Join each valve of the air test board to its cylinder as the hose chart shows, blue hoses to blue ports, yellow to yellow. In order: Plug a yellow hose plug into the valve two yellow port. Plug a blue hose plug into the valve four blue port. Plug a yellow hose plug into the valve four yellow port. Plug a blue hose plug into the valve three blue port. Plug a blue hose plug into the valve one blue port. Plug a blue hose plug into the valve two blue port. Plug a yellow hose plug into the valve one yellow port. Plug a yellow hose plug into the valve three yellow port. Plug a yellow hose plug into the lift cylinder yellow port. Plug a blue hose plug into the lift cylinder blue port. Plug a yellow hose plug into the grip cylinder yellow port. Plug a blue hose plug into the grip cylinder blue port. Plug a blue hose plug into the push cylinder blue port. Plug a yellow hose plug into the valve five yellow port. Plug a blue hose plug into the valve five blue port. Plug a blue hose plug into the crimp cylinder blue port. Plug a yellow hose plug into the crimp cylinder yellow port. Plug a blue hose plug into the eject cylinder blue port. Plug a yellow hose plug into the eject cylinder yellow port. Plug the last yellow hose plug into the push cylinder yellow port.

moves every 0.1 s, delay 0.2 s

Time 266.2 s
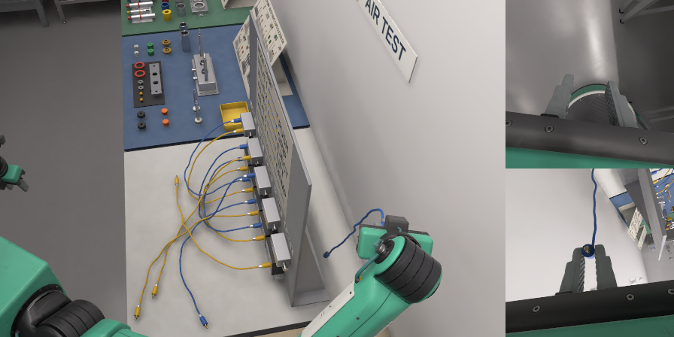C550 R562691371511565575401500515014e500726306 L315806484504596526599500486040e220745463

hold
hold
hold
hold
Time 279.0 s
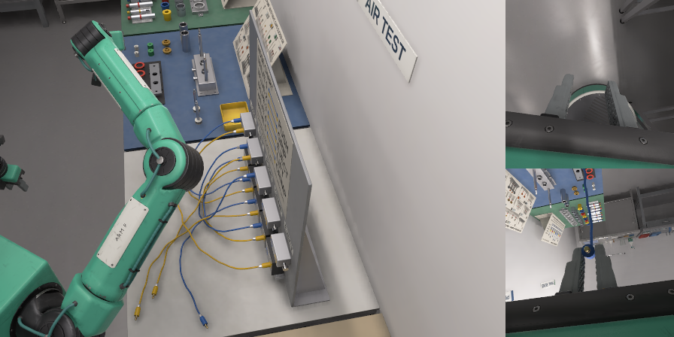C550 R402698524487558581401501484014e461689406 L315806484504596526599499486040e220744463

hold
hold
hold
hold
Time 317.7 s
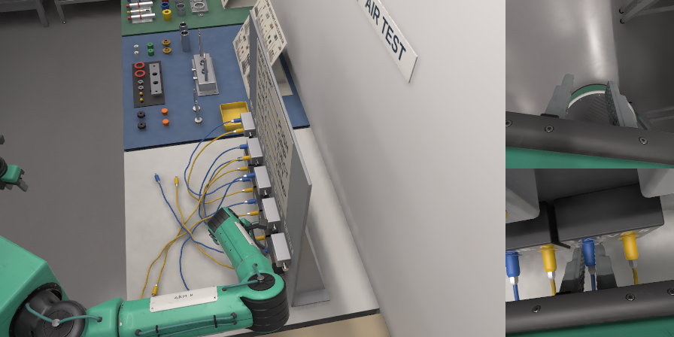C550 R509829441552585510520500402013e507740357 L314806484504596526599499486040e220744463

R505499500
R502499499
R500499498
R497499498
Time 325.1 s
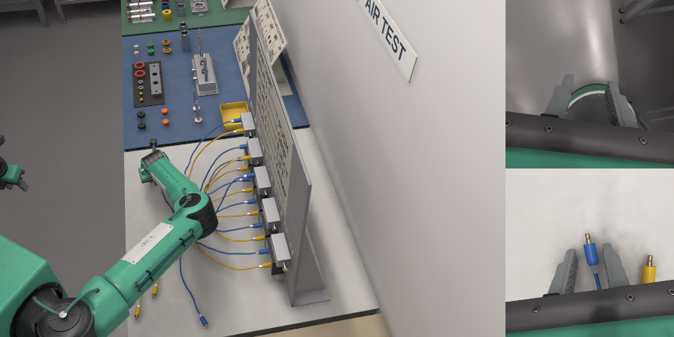C550 R414842524483588544594500535032e464759424 L315806484504596526599499486040e220744463

hold
R500499499500500500474
hold
hold
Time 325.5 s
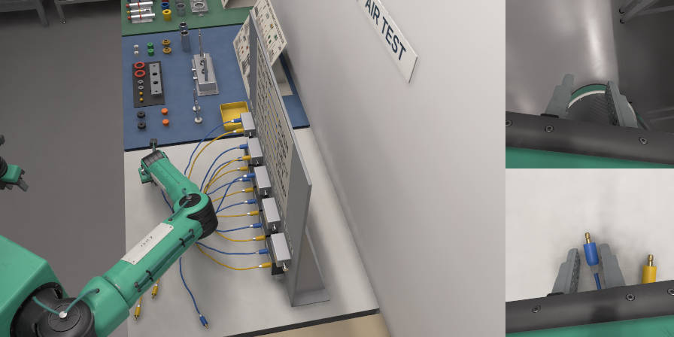C550 R414842524483588544594501535014e464759424 L315806484504596526599499486040e220744463

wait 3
R501493496
R501487493
R503480489
R506477485
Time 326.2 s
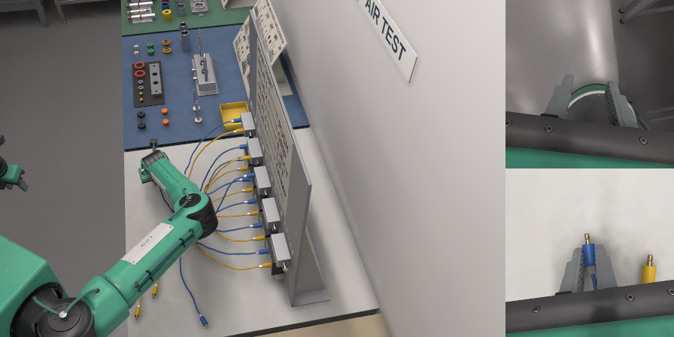C550 R414841524483588544594501535014e466757423 L315806484504596526599499486040e220744463

R508474480500503500500
R509474477500506500500
R511474476500509500500
R513475475500513500500
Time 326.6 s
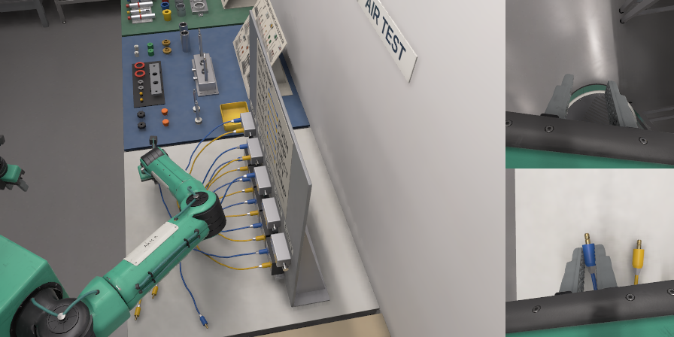C550 R416832517484588545595500532014e473749418 L315806484504596526599499486040e220744463

R514476474500516500500
R514478474500517500500
R515479475499518500500
R515481477499518500500
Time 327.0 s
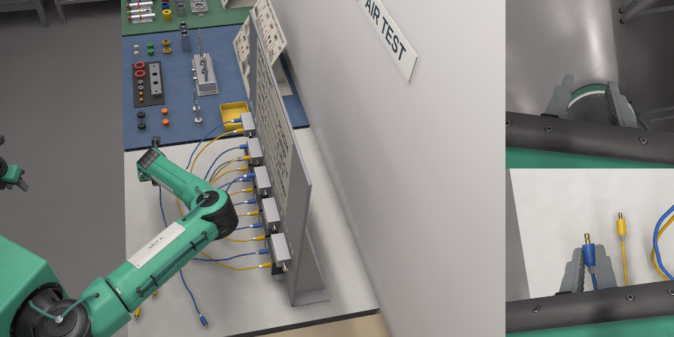C550 R422822507493588547599500513014e480740412 L315806484504596526599499486040e220744463

R515481477500518500500
R515483477500518500500e507485489
R516484478500518500500
R516486479500518500500
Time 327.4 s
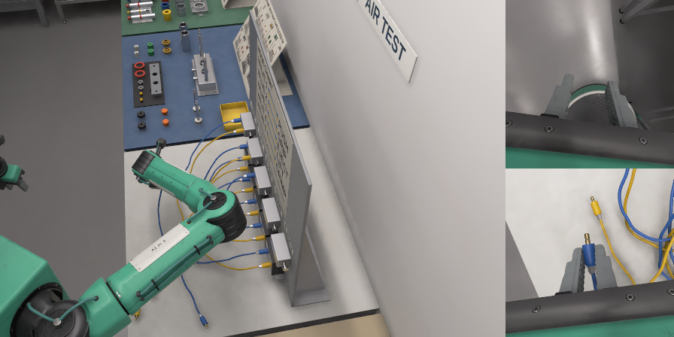C550 R428814498506588547599500487014e484734406 L315806484504596526599499486040e220744463

R515488479499518500500
R515488479499518500500
R516488479500518500500
R517488480500518500500
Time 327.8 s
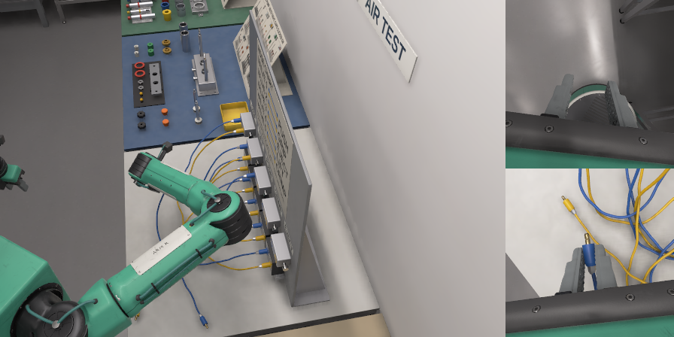C550 R435808490518588544592500462014e487730402 L315806484504596526599499486040e220745463

R517489480500518500500
R516490480500518500500
R517491480500518500500
R520491480499518500500
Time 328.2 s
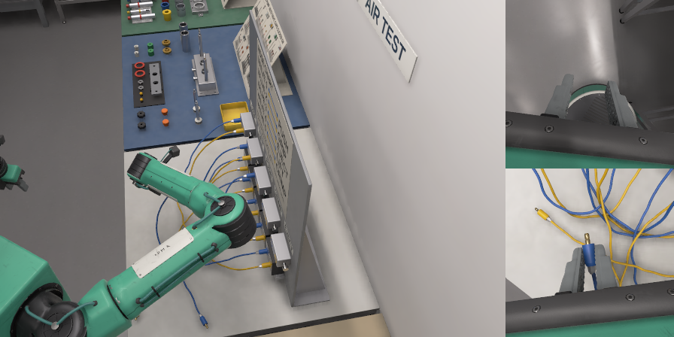C550 R442804482528588538579501439014e489727398 L315806484504596526599499486040e220745463

R522491480499517500500
R522491479500518500500
R524492478500518500500e507494487
R526493478500518500500
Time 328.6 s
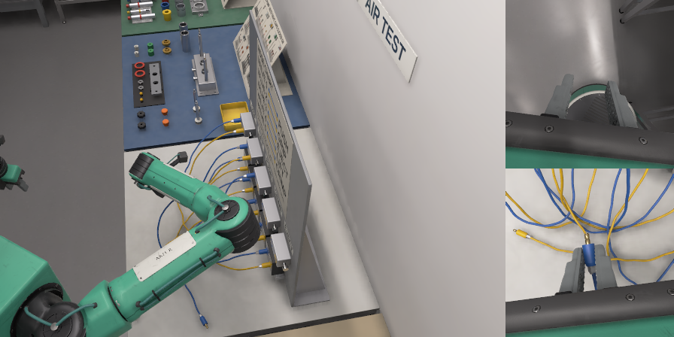C550 R450800474537588529561500421014e492725393 L315806484504596526599499486040e220745463

R528493478500518500500
R530495477500518500500
R532495478500517500500
R534495480499514500500
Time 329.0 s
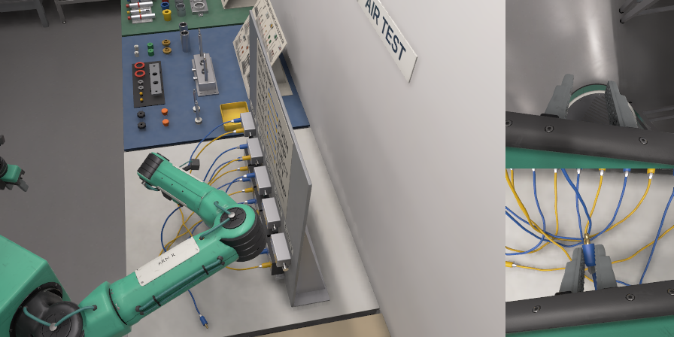C550 R461798466543588519539501408014e496724386 L315806484504596526599499486040e220744463

R535496483499510500500
R535497486500506500500
R535499490
R535500495500501499500e505501483
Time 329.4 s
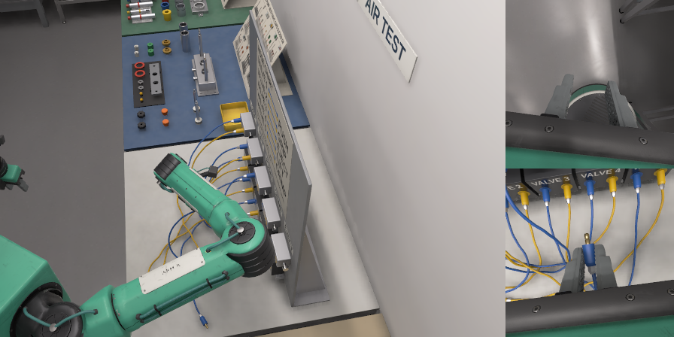C550 R475796459545589510521500402014e500725376 L315806484504596526599499486040e220744463

R534501499
R532501501
R526502502
R521503502
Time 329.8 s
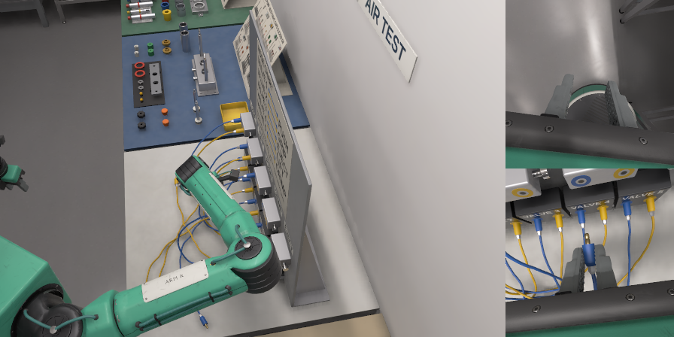C550 R490797457546588509520500402014e503726370 L315806484504596526599500486040e220745463

R516502502
R512502501
R506501500
hold
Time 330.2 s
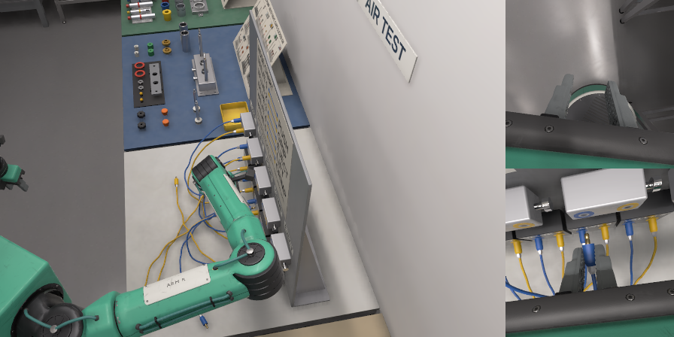C550 R498798459546588509520500402014e503727368 L315806484504596526599500486040e220745463

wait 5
R499499499
hold
hold
R500499499
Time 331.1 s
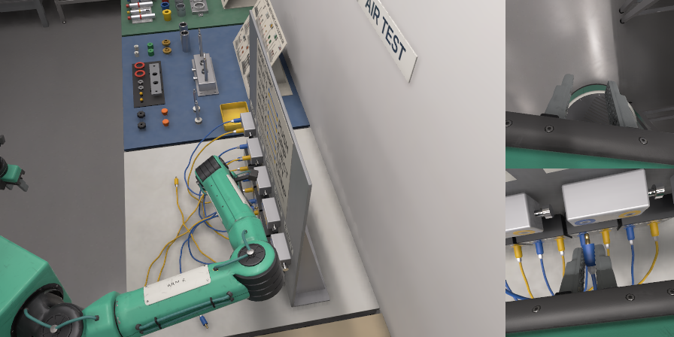C550 R499798459546588509520500402014e503728368 L315806484504596526599500486040e220745463

hold
R503499499
R505498499
R506498499
R505499499501501500500
R505499499
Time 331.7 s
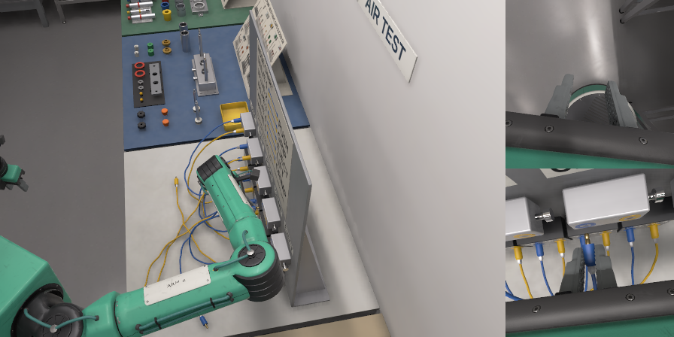C550 R501798459546588509520500402014e503728368 L315806484504596526599500486040e220745463

R505499499
R505499500
R505499500
R504499499
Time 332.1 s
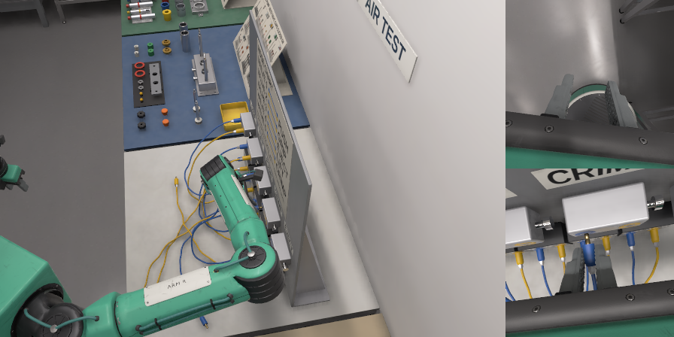C550 R503798460546588510519501402014e504728367 L315806484504596526599500486040e220745463

R502499498500500500500
hold
hold
R504499499
R506499499
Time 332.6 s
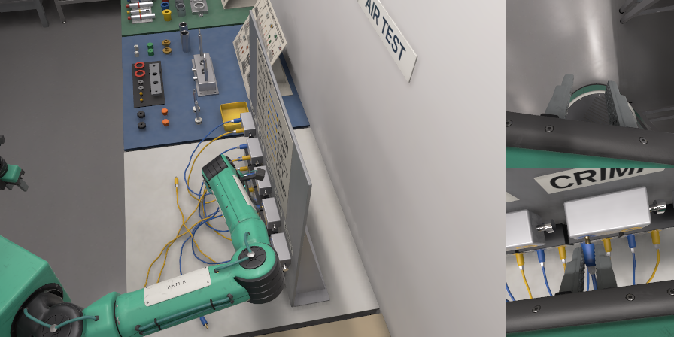C550 R503798460545589510520501402014e504728367 L315806484504596526599499486040e220745463

R508499500
R509499500
R510498500
R511498500
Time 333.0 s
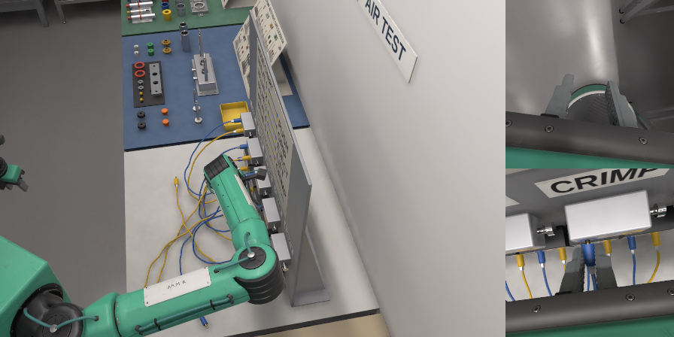C550 R505798460545589510520501402014e504728367 L314806484504596526599499486040e220745463

hold
hold
R505499499
R502499499
